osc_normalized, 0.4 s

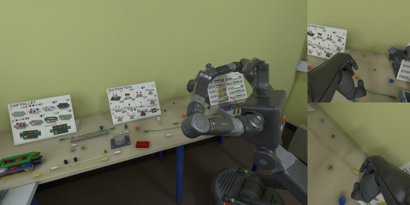R 538 -173 928, -8 -2 -100, 92 -38 -7, 19, tips 17 23 107, 17 70 108, 6 44 74, -10 41 66, -22 39 60. L 442 107 1080, 1 -65 -76, -100 0 -1, 18, tips 17 -24 106, 17 -70 108, 6 -44 75, -10 -40 66, -21 -39 59. Base. Camera -28 994 1496, 63 -62 -46, -72 -69 -6

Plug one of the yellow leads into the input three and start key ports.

[0.135, -0.263, -0.239, -0.360, 0.100, -0.166, 0.61, 0.000, 0.000, 0.000, 0.000, 0.000, 0.000, 0.000, 0.000, 0.000, 0.000, 0.000, 0.000, 0.000, 0.000, 0.000, -0.066, 0.114, -0.037, 0.000, 0.000, 0.000, 0.61, 0.000, 0.000, 0.000, 0.000, 0.000, 0.000, 0.000, 0.000, 0.000, 0.000, 0.000, 0.000, 0.000, 0.000, 0.000, 0.000, 0.000, 0.000]
